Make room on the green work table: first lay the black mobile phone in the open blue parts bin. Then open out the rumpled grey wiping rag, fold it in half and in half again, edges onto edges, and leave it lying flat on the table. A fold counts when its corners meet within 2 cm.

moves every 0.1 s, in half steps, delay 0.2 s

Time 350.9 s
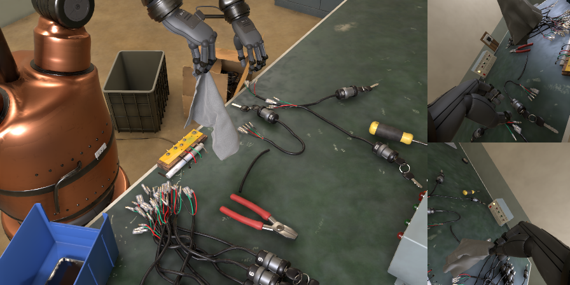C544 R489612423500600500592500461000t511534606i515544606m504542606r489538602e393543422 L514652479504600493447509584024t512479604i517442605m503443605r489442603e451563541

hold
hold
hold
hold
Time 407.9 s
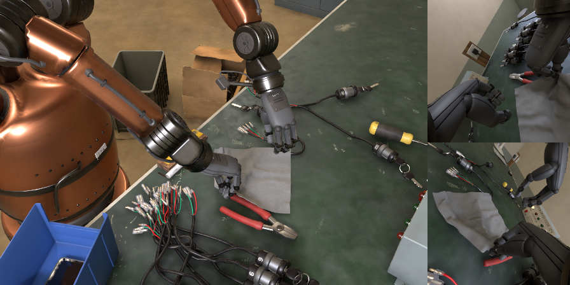C544 R497675402500600500598500521000t511534606i515544606m503542606r489538602e419577399 L523658417501600499451501587020t513477604i518444605m504444605r490444602e471567488

R500498500500492500500 L468510542500466500500
R500500500500492500500 L462518538502464500500
R500500500502492500500 L455528535500464500500
R500498500502494500500 L451534534500464500500
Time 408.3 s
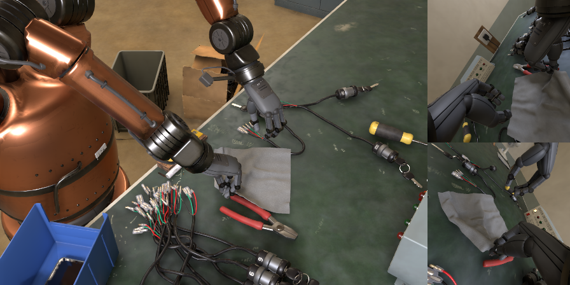C544 R498675402500600500596500527000t511534606i515544606m503542606r489538602e419578398 L517659426501600498430502572020t513477604i518444605m504444605r490444602e461557481

R500498500500496500500 L451538534502464500500
R500498500500496498500 L452538530502466500500
R498500500500496498500 L450538529502466499500
R498500500500496500500 L454536528502468499500e473510440
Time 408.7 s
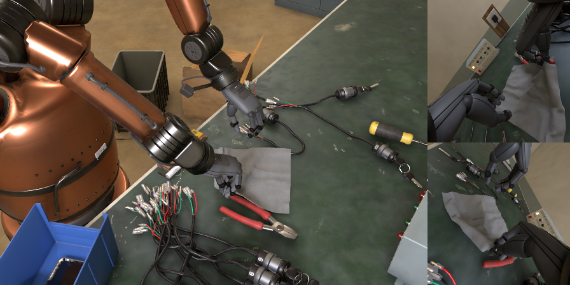C544 R498675402500600500595500531000t511534606i515544606m503542606r489538602e419578397 L506667434501600498414502550020t513477604i518444605m504444605r490444602e454554468

R500498500500496500500 L464528522500474500500e480510452
R502498500500496500500 L474520516500482500500e487510468
L486510509
R498500501 L495502503500498500500
